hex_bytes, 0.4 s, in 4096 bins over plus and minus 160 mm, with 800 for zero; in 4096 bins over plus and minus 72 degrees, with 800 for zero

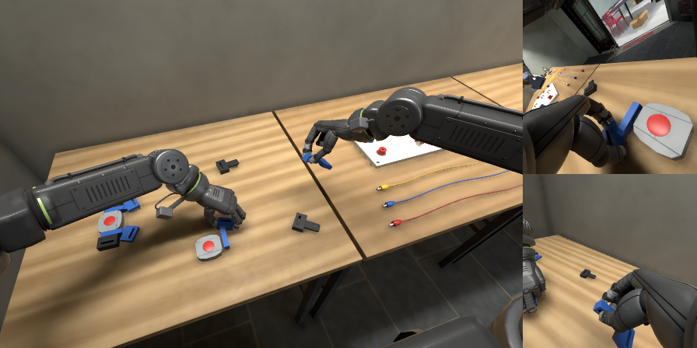R 109 395 409, -44 87 -22, -45 0 89, 2, tips 12 30 104, 22 44 105, 4 46 106, -9 36 47, -18 35 43. L -86 528 316, 1 100 -1, -100 1 6, 33, tips 13 -17 104, 19 -62 105, 5 -62 105, -9 -36 47, -18 -35 43. Base. Camera 1345, 0 74 67, 100 0 0

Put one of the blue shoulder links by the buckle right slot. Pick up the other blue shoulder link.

800800800800800800FFF80080080080080080080080080080080080080080080080D81F818800800800C7D800800800800800800800800800800800800800800800800800800
